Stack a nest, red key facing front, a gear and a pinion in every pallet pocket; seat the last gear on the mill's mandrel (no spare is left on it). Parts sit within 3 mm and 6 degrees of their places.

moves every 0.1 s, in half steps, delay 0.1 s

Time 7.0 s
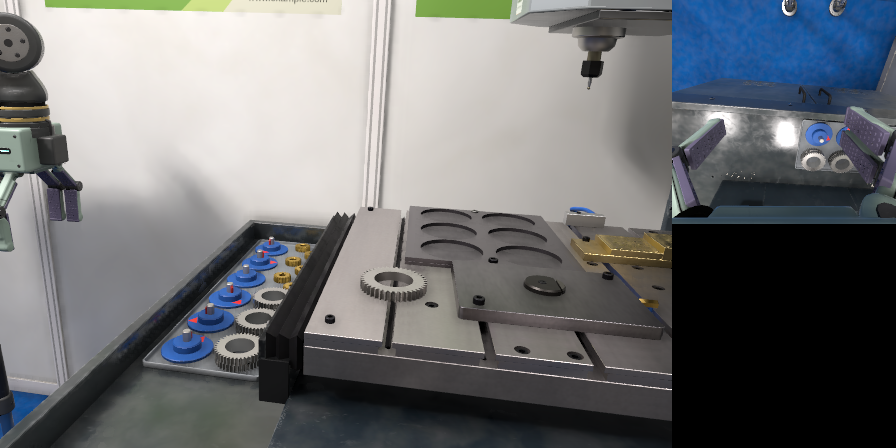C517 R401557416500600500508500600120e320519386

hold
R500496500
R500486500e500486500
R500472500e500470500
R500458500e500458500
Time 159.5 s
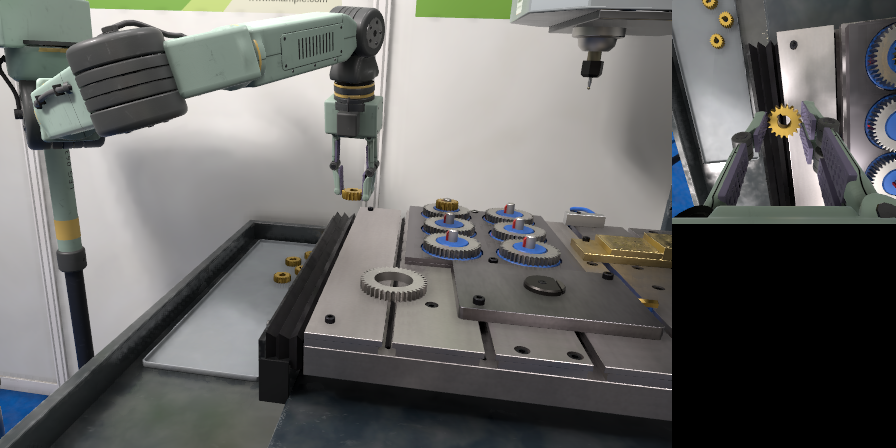C517 R512546461503598519598501479038e449505385

R575494422499428498500
R574498420499428498500e539492534
R574502420497430499500e537470541
R576500419497438497500e538458548
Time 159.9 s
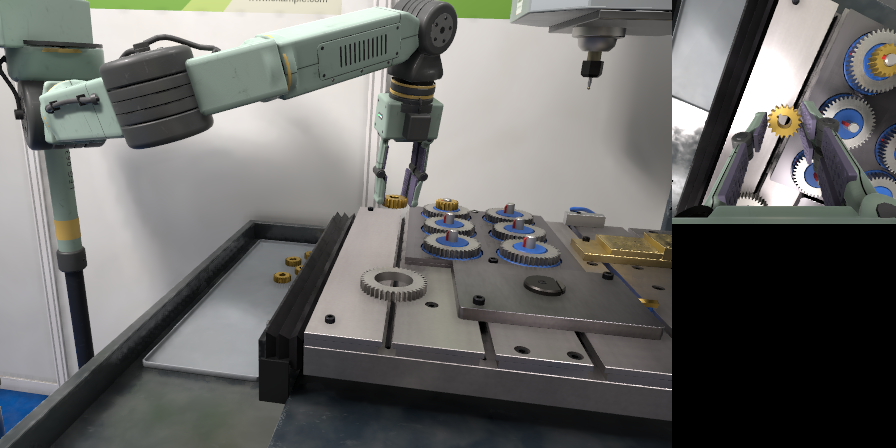C517 R530544442492598519593501537038e457505393

R576498424497450497500e540470553
R560498438497468497500
R544502457497484499500
R524502478497494499500
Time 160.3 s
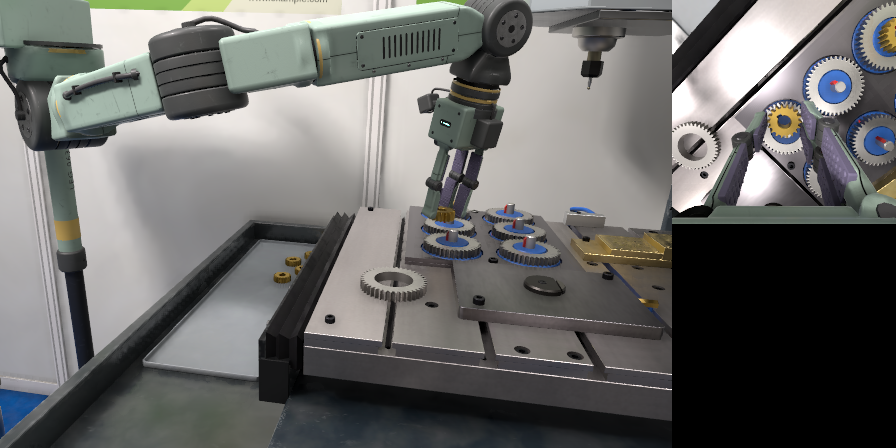C517 R542544429487598516578500563038e463502401

R508500493
hold
R500498500499500498500
hold
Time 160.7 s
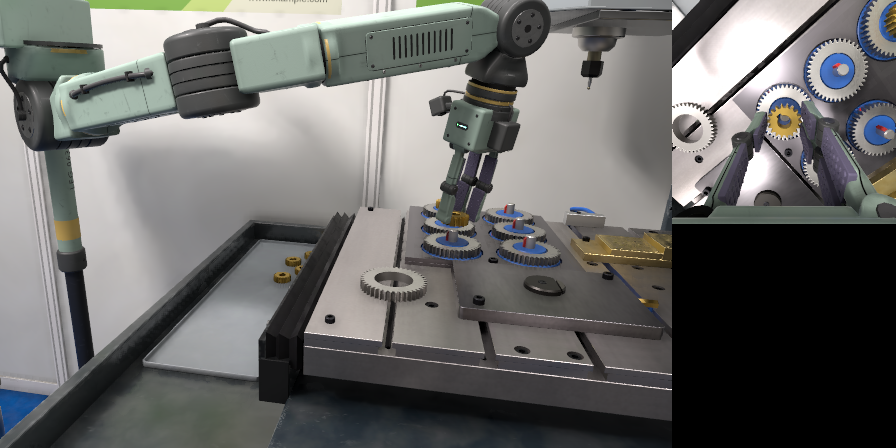C517 R545544426487598515576500565038e465502403

hold
R503510501
R503520503
R501526504
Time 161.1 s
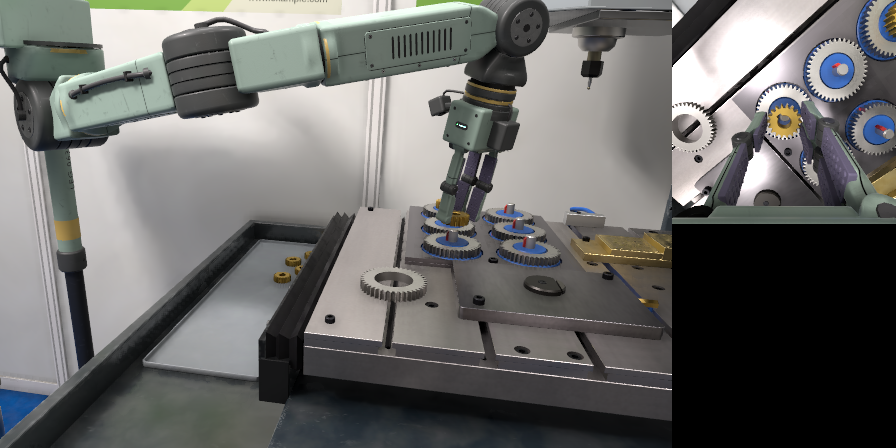C517 R546546426488598515576500565038e465503403

R501524502
R500522500
R500518500
R500510500
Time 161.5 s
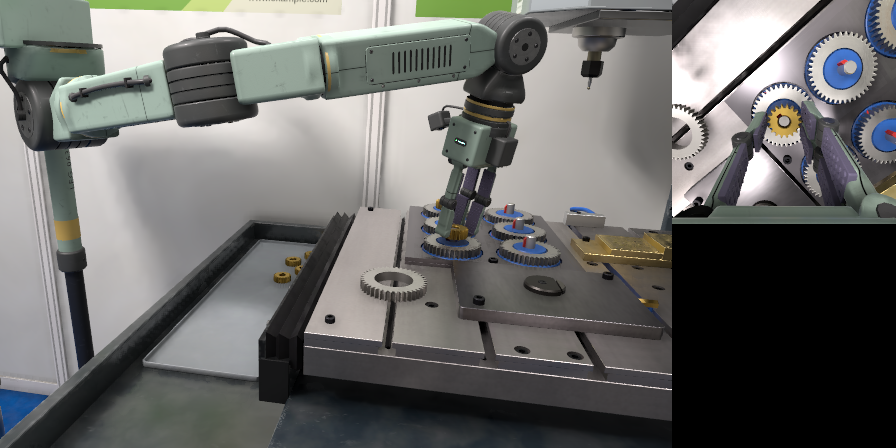C517 R546550426488598515576500565038e465505402

hold
hold
R500502500500500500514
hold
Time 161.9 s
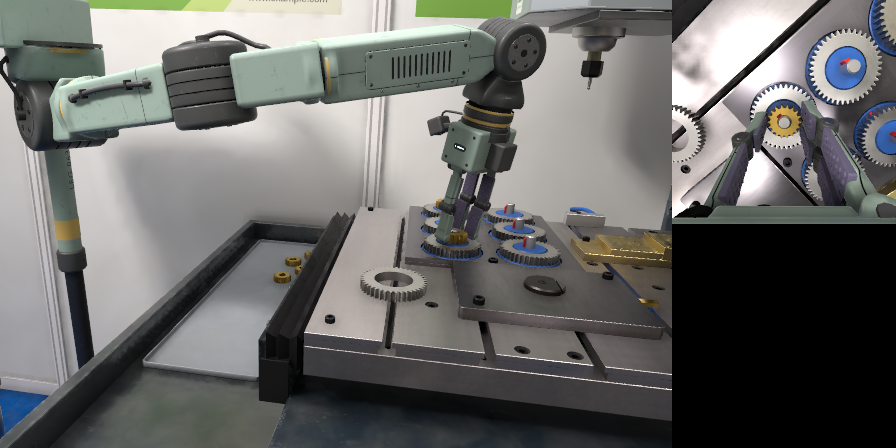C517 R546551426488598515576500565038e465505402

hold
hold
hold
hold
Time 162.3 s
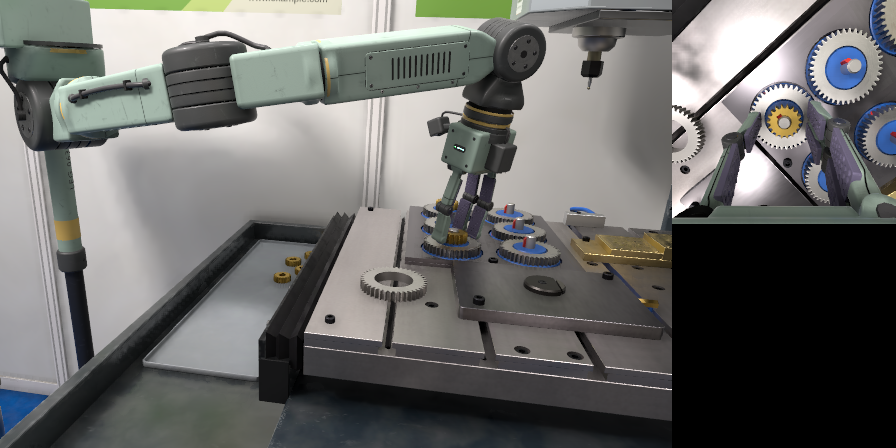C517 R546551426488598515576500565052e465505402

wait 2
R499478503
R494458513
R476458544
R458476574498500501495
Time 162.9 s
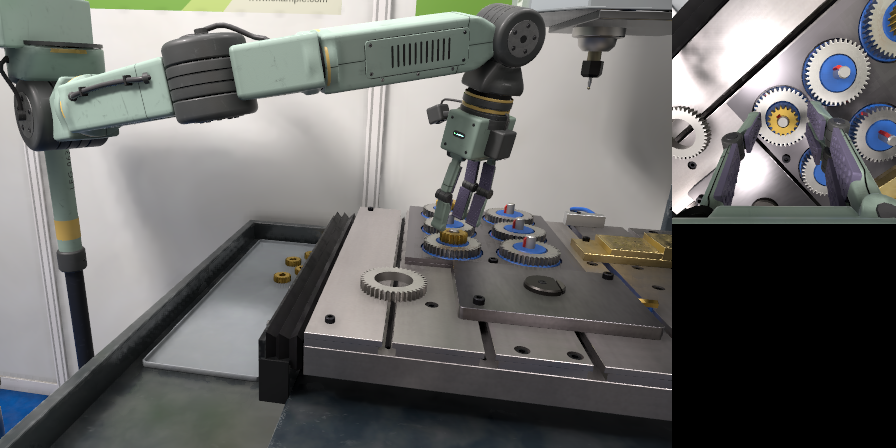C517 R544545430488598515576500565052e464502402

R449490590497500499500
R447496596499498498500
R446500594499498498500
R444500599497498499500
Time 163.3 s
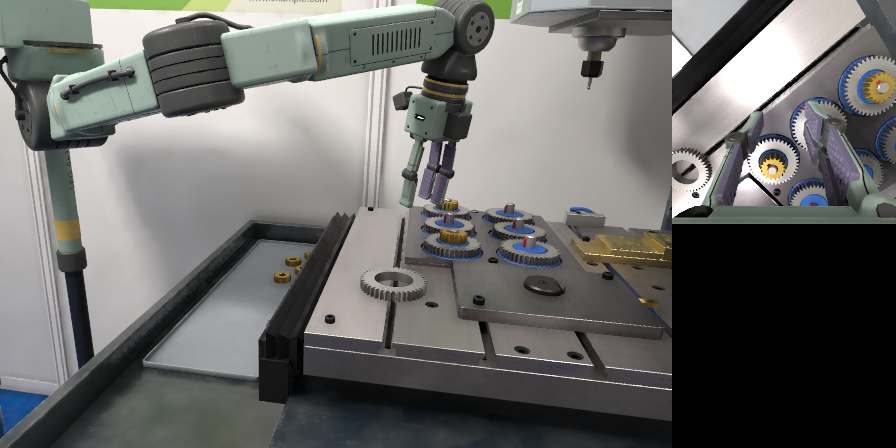C517 R532544449489599512575500566047e461501398

R446502598497498497500
R446504598
R446508594499498498500
R446514598499498498500
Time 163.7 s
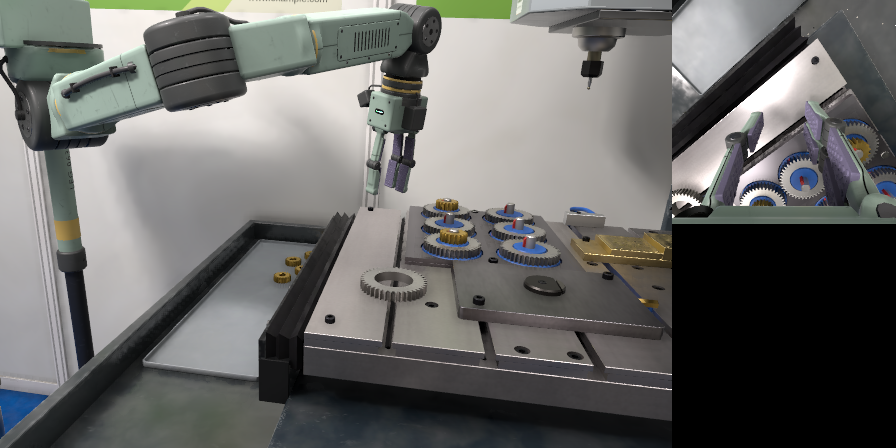C517 R522545467491599510575500567047e462499400

R446518598497498497500
R449522595
R449528590497498499500
R448536593497498499500
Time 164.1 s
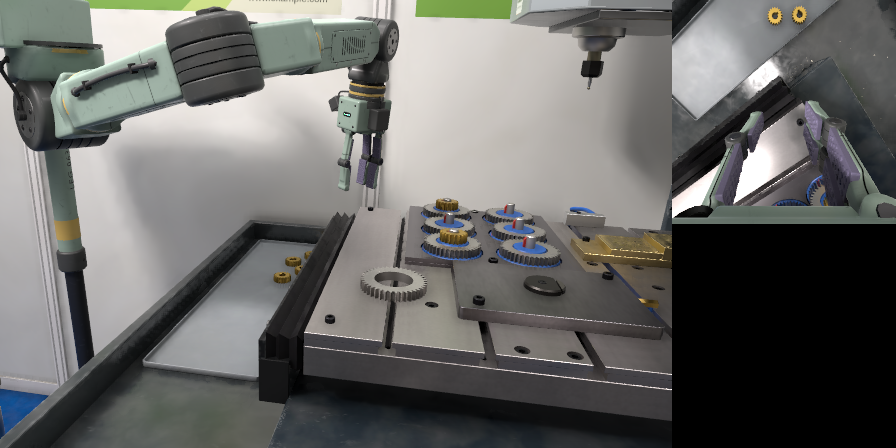C517 R511549487493599508574500567047e466498405

R451540590499498496500
R452546587499498496500
R455552582
R454560580497498499500
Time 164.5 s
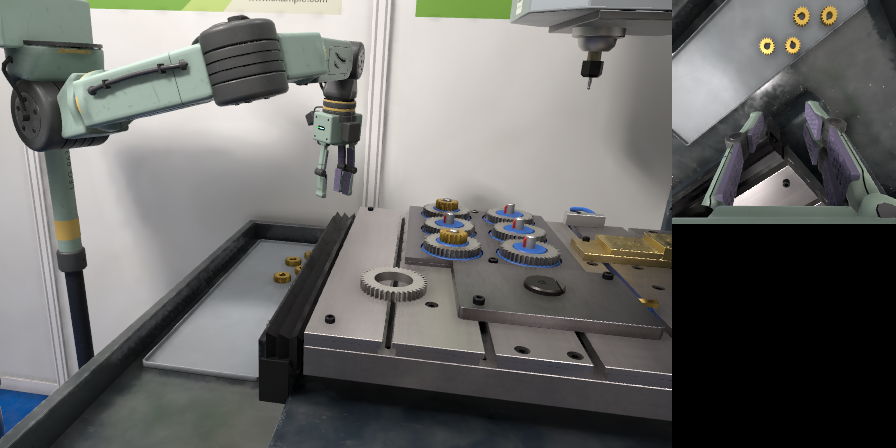C517 R499559508495600505573500569047e474499419

R457568577497498497500
R459572572
R460578569499498496500
R463578566499498496500
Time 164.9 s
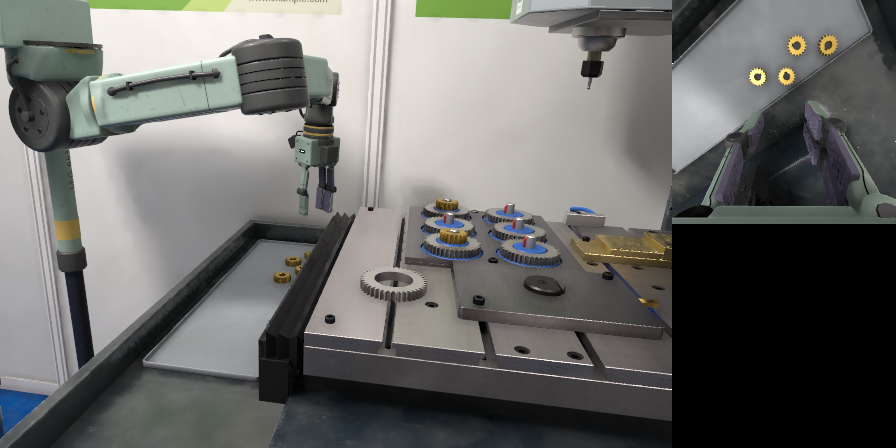C517 R491573522497600503572500569047e479503429

R463584566499498496500
R466582562499498496500
R469582557
R472580549499500498500
